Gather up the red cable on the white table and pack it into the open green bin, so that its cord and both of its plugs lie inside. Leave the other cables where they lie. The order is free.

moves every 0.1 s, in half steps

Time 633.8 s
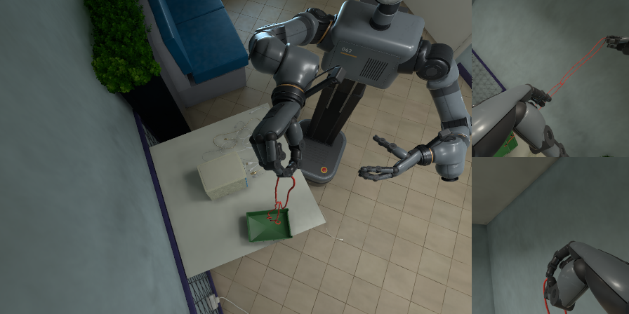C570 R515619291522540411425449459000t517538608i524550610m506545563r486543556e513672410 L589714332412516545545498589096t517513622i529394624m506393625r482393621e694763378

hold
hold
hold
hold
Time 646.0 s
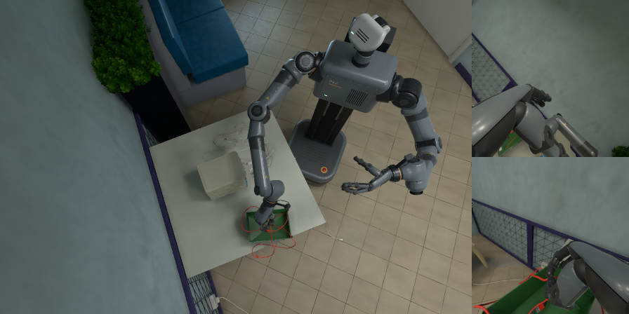C570 R512845291526587459418498443000t516539608i524550610m506546563r486543556e504783409 L589764332412516545545498589096t517513622i529394624m506393625r482393621e694813378

R501396503494498499500t505522485i499480482
R501394503491498499500t505523484i498479481
R501394503489498498500
R499392502489498498500
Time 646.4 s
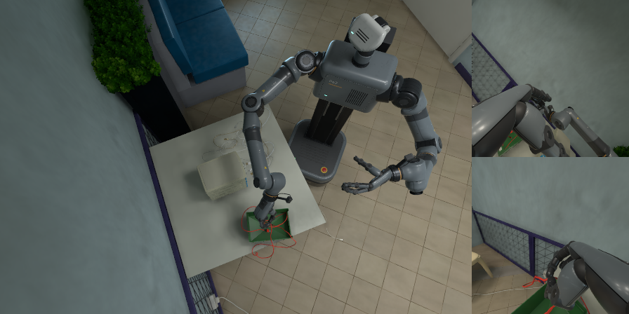C570 R512821291527584453418495443000t516539608i524550609m506546563r486543556e497774413 L589764332412516545545498589096t517513622i529394624m506393625r482393621e694813378

R499392502491498499500
R499394502491498499500t505520487i499482485
R501394503489498498500t503516491i499486489m500500499r500500499
R499392502489500498500t502512493i499489492
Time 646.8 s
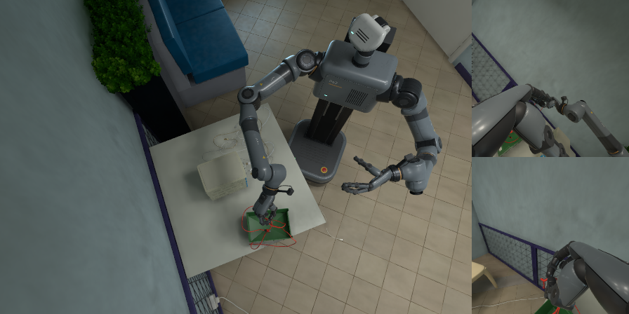C570 R513798292528580447419491442000t516539609i524550610m506546563r486543556e493766417 L589764332412516545545498589096t517513622i529394624m506393625r482393621e694813378

R501392503489500498500t503512493e491474511
R501392503488498500500e493474508
R499394502490498501500m500500501r500500501
R500392500490498501500
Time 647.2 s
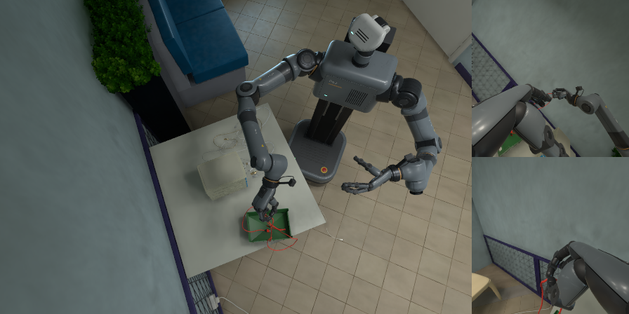C570 R513775292528576441419486443000t516539609i524550610m506545563r486543556e492759419 L589764332412516545545498589096t517513622i529394624m506393625r482393621e694813378

R503392499488498500500
R502392501488500500500
R503390499487500502500
R503392499486500503500
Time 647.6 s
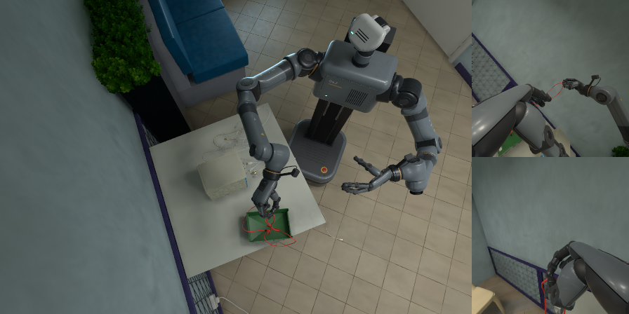C570 R513751292528570435420480444000t516539609i524550610m506546563r486543556e493752418 L589764332412516545545498589096t517513622i529394624m506393625r482393621e694813378

R504392498488500504500
R504394498489500503500
R504394498487500502500
R503392499486500503500
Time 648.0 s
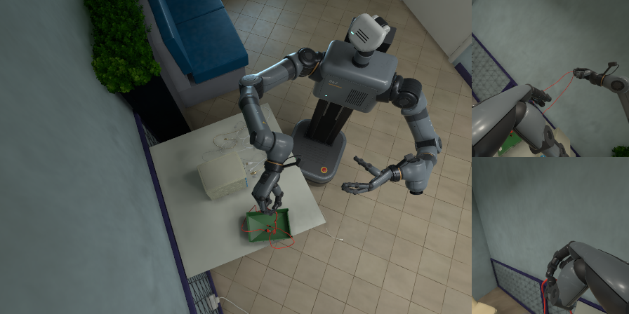C570 R514727291527565429420473446000t516539609i524550610m506546563r486543556e496744416 L589764332412516545545498589096t517513622i529394624m506393625r482393621e694813378

R503392499486500503500
R503392499488500504500
R504392498488500504500
R504392498486500503500
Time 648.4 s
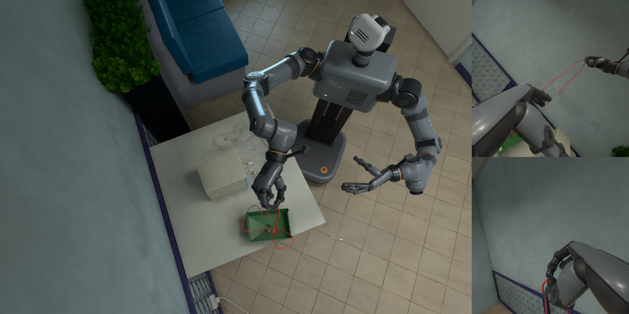C570 R514704291525559424422466448000t516539609i524550610m506546563r486543556e501735413 L589764332412516545545498589096t517513622i529394624m506393625r482393621e694813378

R505394499487500502500t503513492i499488490
R504394500487500502500t503512493i499489491
R503400499486500503500t503514492i499487490
R503408499488500504500t504516490i499485488
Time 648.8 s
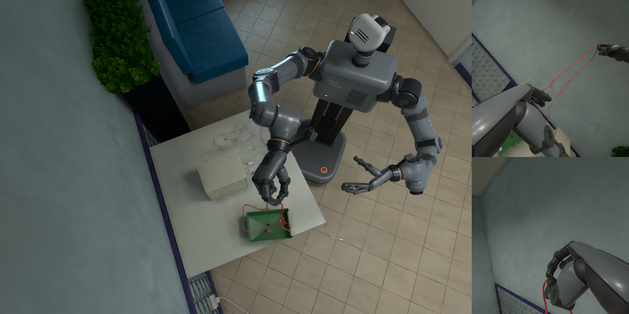C570 R515682291525553419423460451000t516539609i524550610m506546563r486543556e510725410 L589764332412516545545498589096t517513622i529394624m506393625r482393621e694813378

R503426499492500502500t504519488i499483486
R502442501492500502500t505521487i499482484
R500462500t505522485i499480482
R498476499t504519488i499483486m500500499
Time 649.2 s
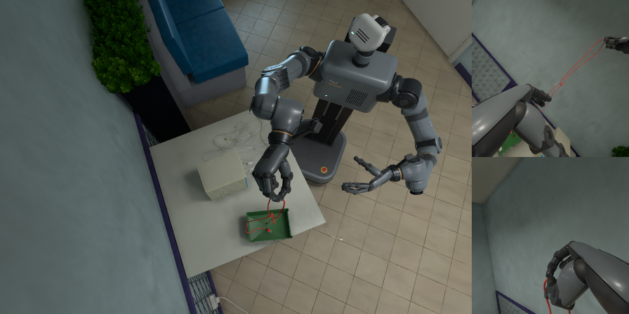C570 R516671290525550417423457452000t516539609i524550610m506546563r486543556e518719408 L589764332412516545545498589096t517513622i529394624m506393625r482393621e694813378

R498488499497502501500t503514491i499487489r500500499
R500496500t503512493i499489491
hold
hold
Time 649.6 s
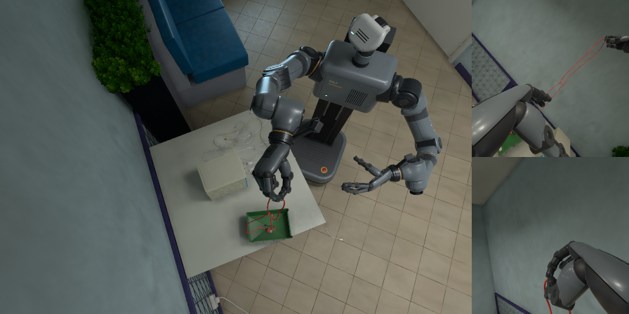C570 R515670290524549416423457453000t516539609i524550610m506546562r486543556e520718408 L589764332412516545545498589096t517513622i529394624m506393625r482393621e694813378

Rm500500501
Rr500500501
hold
hold
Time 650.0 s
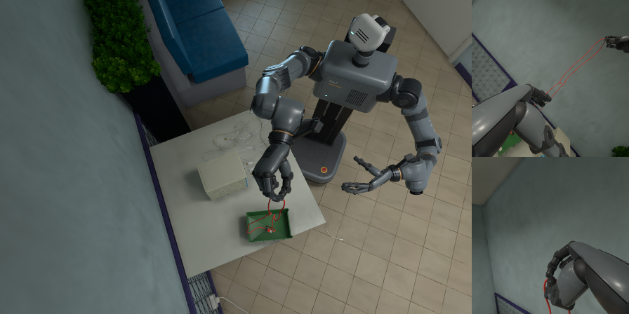C570 R515670290524549416423457453000t516539609i524550610m506546563r486543556e519718408 L589764332412516545545498589096t517513622i529394624m506393625r482393621e694813378

hold
hold
hold
hold
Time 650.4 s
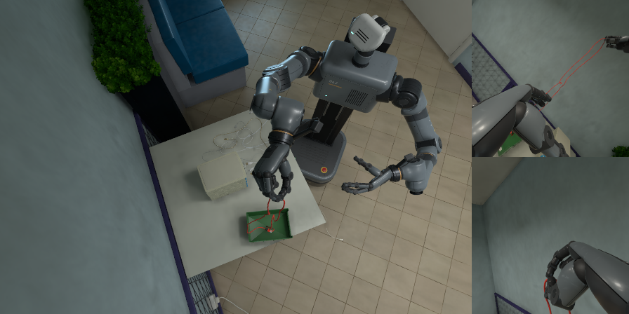C570 R515670290524549416423457453000t516539609i524550610m506546563r486543556e519718408 L589764332412516545545498589096t517513622i529394624m506393625r482393621e694813378

hold
hold
hold
hold
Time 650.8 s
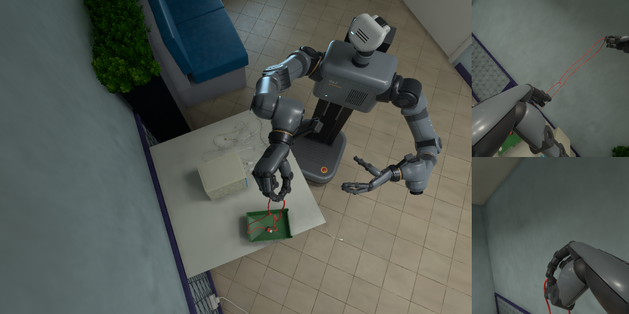C570 R515670290524549416423457453000t516539609i524550610m506546563r486543556e519718408 L589764332412516545545498589096t517513622i529394624m506393625r482393621e694813378

hold
hold
hold
hold
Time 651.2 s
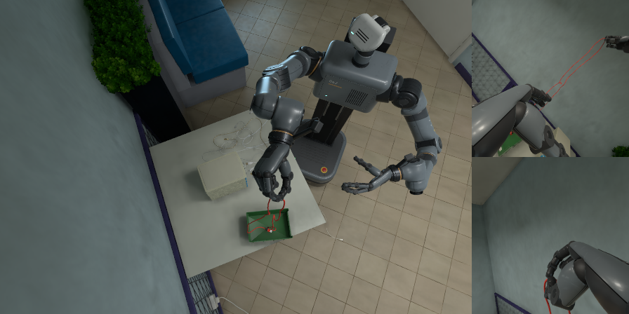C570 R515670290524549416423457453000t516539609i524550610m506546563r486543556e519718408 L589764332412516545545498589096t517513622i529394624m506393625r482393621e694813378

hold
hold
hold
hold
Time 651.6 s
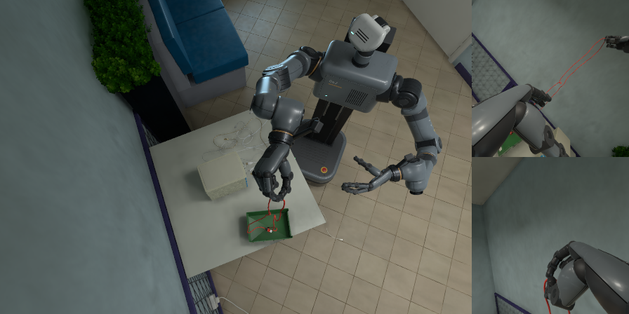C570 R515670290524549416423457453000t516539609i524550610m506546563r486543556e519718408 L589764332412516545545498589096t517513622i529394624m506393625r482393621e694813378

hold
hold
hold
hold
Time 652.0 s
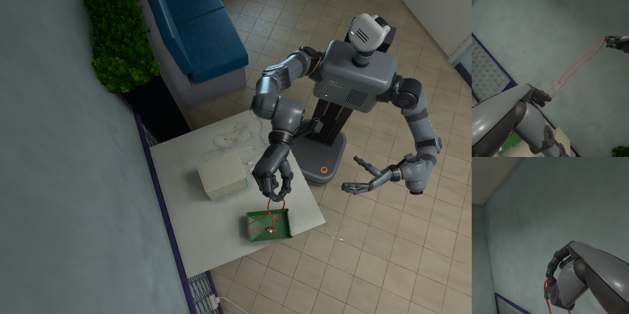C570 R515670290524549416423457453000t516539609i524550610m506546563r486543556e519718408 L589764332412516545545498589096t517513622i529394624m506393625r482393621e694813378

R500502507
R502506515501500498500
R503512530
R508520542503498499500
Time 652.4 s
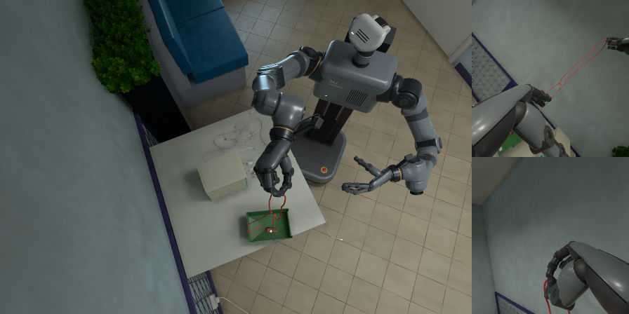C570 R516672295524549416423457453000t516539609i524550610m506546563r486543556e515720411 L589764332412516545545498589096t517513622i529394624m506393625r482393621e694813378

R512528558504498498500t503513493i499488491
R514534571505500499500t503515491i499486489
R517540585505500499500t504517489i499484487e436530553
R521542589507498497500t505519487i499482485
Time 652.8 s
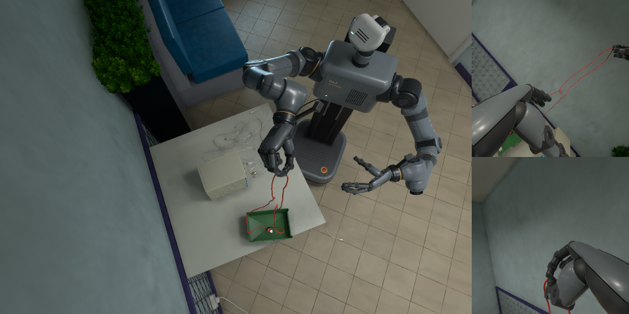C570 R520680311524551417422459452000t516539609i524550610m506546563r486543556e501725421 L589764332412516545545498589096t517513622i529394624m506393625r482393621e694813378

R523542586507498497500t505521486i499481483
R527544576508496498500t505523484i498479481
R538544557508494498500
R548542536507490500500
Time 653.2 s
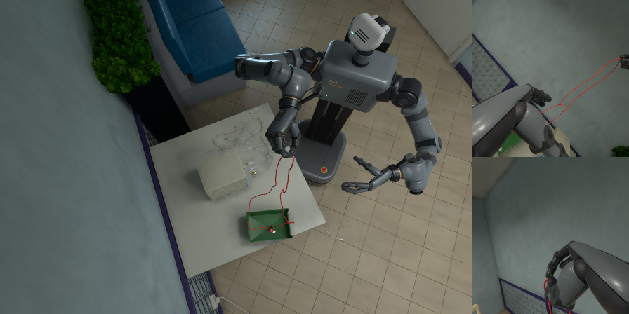C570 R527690326527554420423462448000t516539608i524549609m506546563r486543556e492730432 L589764333412516545545498589096t517513622i529394624m506393625r482393621e694813378

R561542511507488500500
R569540490505486499500
R577542472505484499500t505522485i499481483
R583540463505482499500t504518489i499484487m500500499r500500499
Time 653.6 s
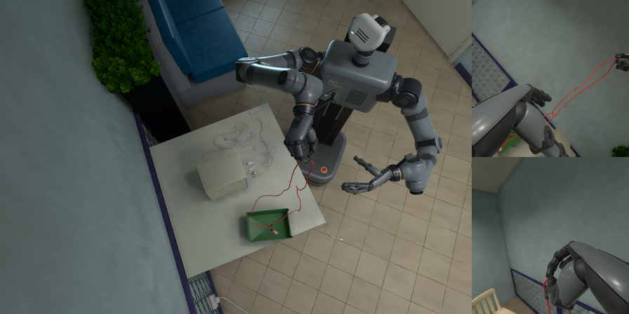C570 R542699323536557426429465439000t516539609i524549609m506546563r486543556e493732429 L589764332412516545545498589096t517513622i529394624m506393625r482393621e694813378

R585540460507482500500t503513492i499488490m500500498
R586540458505482499500t503512493i499489492m500500499
R587540456505482499500
R582542456504482500500m500500501
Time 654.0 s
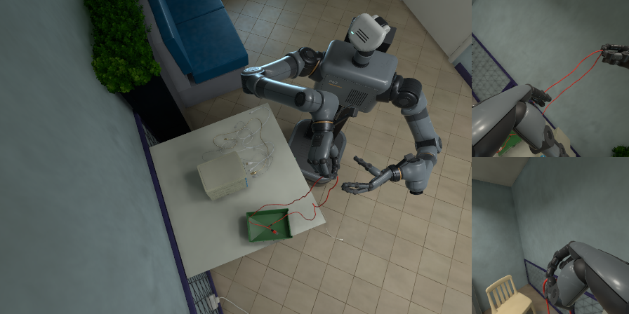C570 R561708314545560434438469428000t516539609i524550610m506546562r486543556e499733418 L589764332412516545545498589096t517513622i529394624m506393625r482393621e694813378

R578542451504484500500
R572546445504486500500t503513493i499488491r500500501
R567544442503488499500t504515491i499486489
R557544439504490500500t504518489i499484487
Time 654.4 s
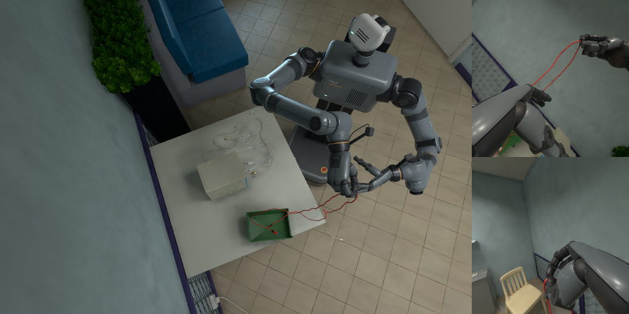C570 R576717302552562441445471421000t516539609i524550610m506546563r486543556e507736407 L589764332412516545545498589096t517513622i529394624m506393625r482393621e694813378

R536540440504494500500t505520487i499482485
R513534443503498499500t505521486i499481484
R485524451501502498500t505523484i498479481
R459516459500506500500
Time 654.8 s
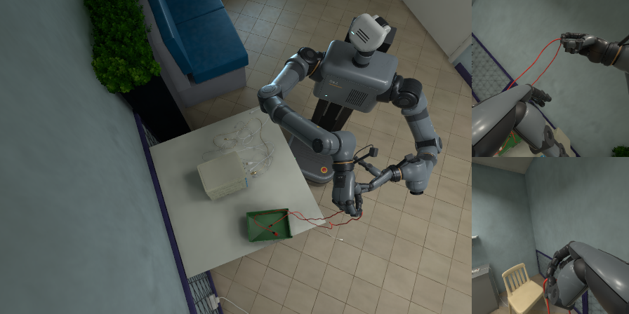C570 R578724290552564444446473420000t516539609i524549609m506546563r486543556e514738400 L589764332412516545545498589096t517513622i529394624m506393625r482393621e694813378

R433506467500512500500t505522485i499481483
R416500473500514500500t504518489i499484487r500500499
R405496476498516499500t503514492i499488491m500500499
R399494477498518499500t503512493i499489492
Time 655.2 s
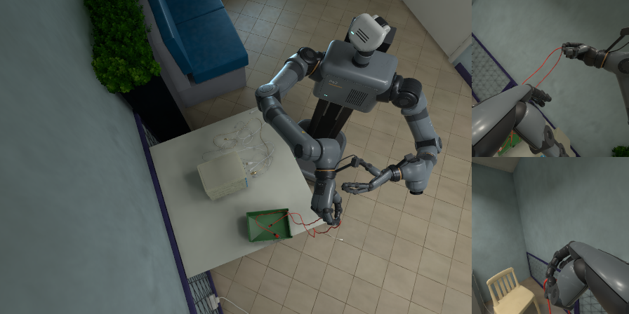C570 R559724283546564438438473426000t516539609i524549610m506546562r486543556e512739401 L589764332412516545545498589096t517513622i529394624m506393625r482393621e694813378

R398494479499518502500
R399494482499516502500m500500501
R402494486500516500500
R398494491498516499500r500500501
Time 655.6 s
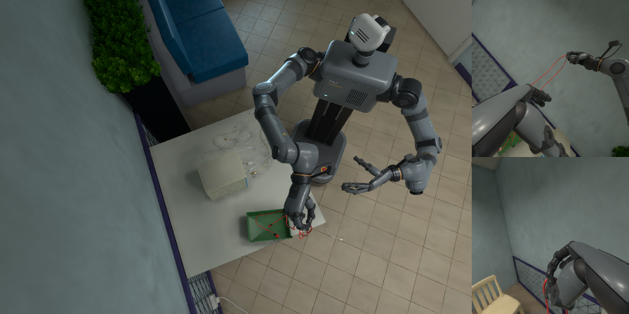C570 R537723279538564433429473434000t516539609i524549610m506546563r486543556e510739403 L589764332412516545545498589096t517513622i529394624m506393625r482393621e694813378

R399494498497516501500
R398496502500516500500
R396496506500516500500
R399498510500516500500
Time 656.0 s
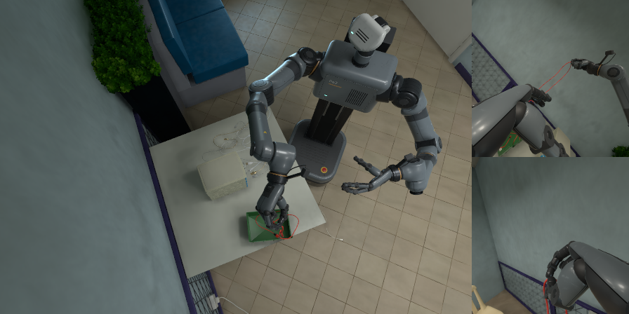C570 R515722280530563429422473443000t516539609i524549610m506546563r486543556e506739406 L589764332412516545545498589096t517513622i529394624m506393625r482393621e694813378

R396498510499518502500
R398498511499516502500
R399498510500516500500
R402500509500516500500
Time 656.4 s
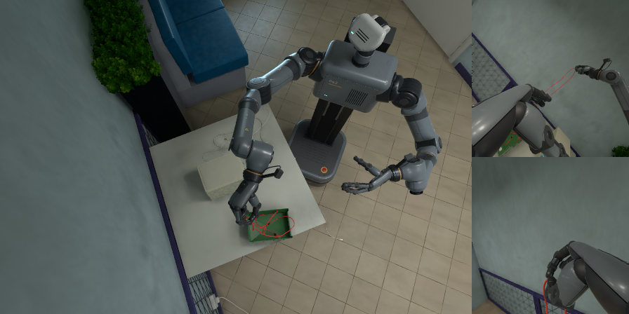C570 R492722281521563426416473453000t516539609i524549610m506546563r486543557e503739409 L589764332412516545545498589096t517513622i529394624m506393625r482393621e694813378

R414508507500514500500
R426522503503512499500
R445540498505508499500
R463554492505506499500
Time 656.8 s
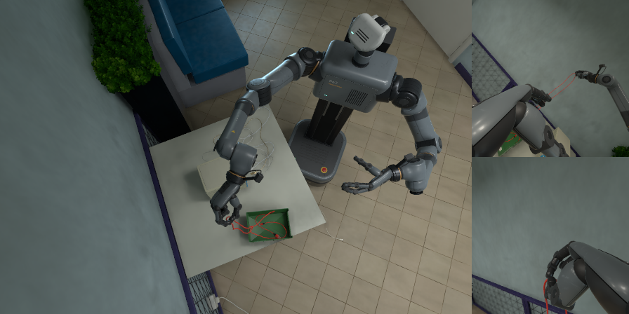C570 R477728282516565426413475458000t516539609i524549610m506546563r486543557e504740408 L589764332412516545545498589096t517513622i529394624m506393625r482393621e694813378

R485570486505502499500
R502586485508500498500
R517590487509498496500
R529588490511496497500
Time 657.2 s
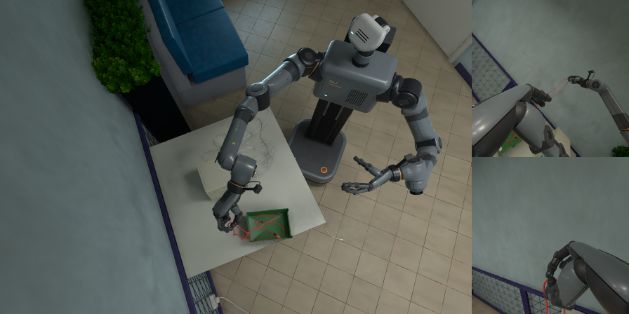C570 R479747279518569430412479457000t516539609i524549610m506546563r486543557e503746407 L589764332412516545545498589096t517513622i529394624m506393625r482393621e694813378

R543582495509494496500e489540503
R554576499508492498500
R564568506508490498500
R574562512508490498500
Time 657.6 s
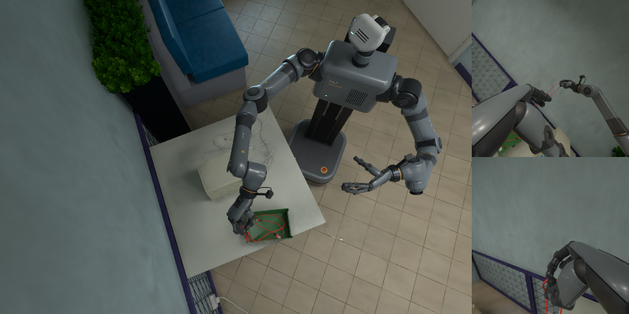C570 R491763279523573436415483450000t516539609i524549610m506546563r486543557e500753409 L589764332412516545545498589096t517513622i529394624m506393625r482393621e694813378

R581556516505490499500t503513492i499488490
R586554516505488499500t503513493i499488491
R580550515507488500500t503515492i499487490
R572544512507490500500t504517490i499485488
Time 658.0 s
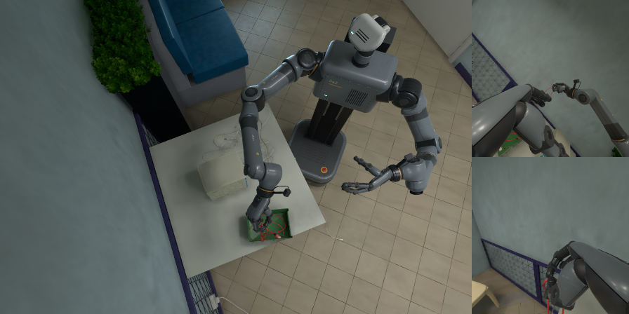C570 R509774282528576441419486443000t516539609i524549610m506546563r486543557e497757411 L589764332412516545545498589096t517513622i529394624m506393625r482393621e694813378

R561538511505492499500t504516490i499486488
R548530510504492498500t503512493i499489491r500500499
R531520507
R519510504
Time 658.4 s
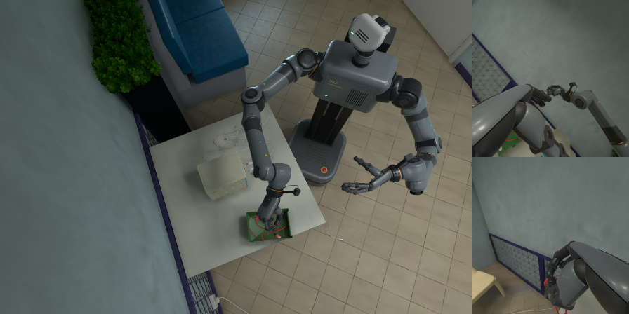C570 R518780284531576444421487440000t516539609i524549610m506546563r486543556e497759411 L589764332412516545545498589096t517513622i529394624m506393625r482393621e694813378

R508504502502498501500
Rr500500501
hold
hold
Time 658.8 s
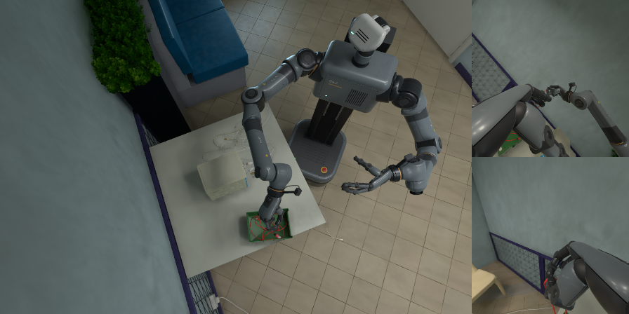C570 R518780284531577444422488439000t516539609i524549610m506546563r486543556e497759411 L589764332412516545545498589096t517513622i529394624m506393625r482393621e694813378

hold
hold
hold
hold
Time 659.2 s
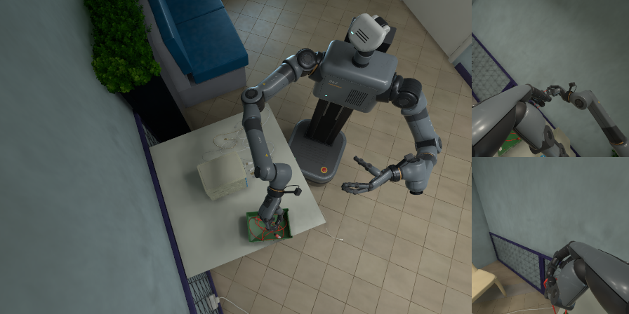C570 R518780284531577444422488439000t516539609i524550610m506546563r486543557e497759411 L589764332412516545545498589096t517513622i529394624m506393625r482393621e694813378

hold
hold
hold
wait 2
R505504503
